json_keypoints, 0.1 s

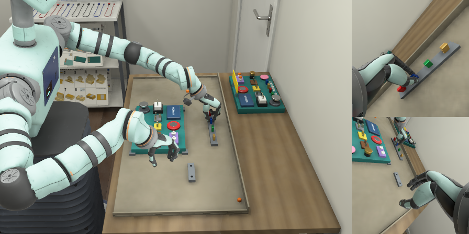R 483 -288 948, 0 0 -100, 85 52 0, 39, tips 12 14 105, 18 65 106, 4 65 105. L 664 51 839, 0 0 -100, -100 1 0, 0, tips 13 -29 105, 13 -47 106, 5 -36 62. Base. Camera 513 -1069 1670, 1 81 -59, 100 -2 -1
{"right": {"points": [482.6, -287.9, 1067.9, 458.0, -303.4, 947.8, 508.0, -272.8, 947.9], "thumb": [12.3, 13.8, 104.5], "index": [18.1, 65.2, 105.6], "middle": [3.6, 64.9, 105.2]}, "left": {"points": [664.0, 51.0, 959.0, 653.9, 51.2, 839.0, 674.0, 51.0, 839.0], "thumb": [12.5, -29.0, 105.3], "index": [13.3, -47.2, 106.5], "middle": [5.2, -36.3, 62.3]}, "base": [0.0, 0.0, 0.000]}

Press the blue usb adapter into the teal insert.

{"right": {"points": [482.8, -287.8, 1067.7, 458.2, -303.3, 947.7, 508.2, -272.7, 947.8], "thumb": [12.3, 13.9, 104.5], "index": [18.0, 64.9, 105.6], "middle": [3.6, 64.2, 105.2]}, "left": {"points": [664.2, 51.1, 958.4, 654.1, 51.2, 838.4, 674.1, 51.1, 838.4], "thumb": [13.5, -38.4, 101.2], "index": [15.3, -36.7, 102.0], "middle": [5.2, -36.3, 60.3]}, "base": [-0.1, 0.2, 0.000]}
